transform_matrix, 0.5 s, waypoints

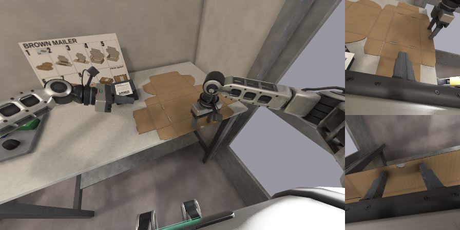R 411 -215 865, 1 0 -100, -19 98 0, 70. L 504 76 972, 17 -87 -47, -98 -20 0, 0. Base. Head -12 48. Camera 117 -16 1282, 66 -14 -74, -21 -98 0
right matrix: -0.982 -0.190 0.009 0.411 -0.190 0.982 0.001 -0.215 -0.009 0.000 -1.000 0.865; gripper: 0.070
left matrix: 0.092 -0.980 0.174 0.504 -0.458 -0.197 -0.867 0.076 0.884 0.000 -0.468 0.972; gripper: 0.000
base: 0.000 0.000 0.000
head: -0.210 0.836

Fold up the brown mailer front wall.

right matrix: -0.984 -0.181 -0.002 0.422 -0.181 0.983 -0.005 -0.213 0.003 -0.005 -1.000 0.875
left matrix: 0.092 -0.980 0.174 0.504 -0.459 -0.197 -0.866 0.076 0.884 0.000 -0.468 0.972
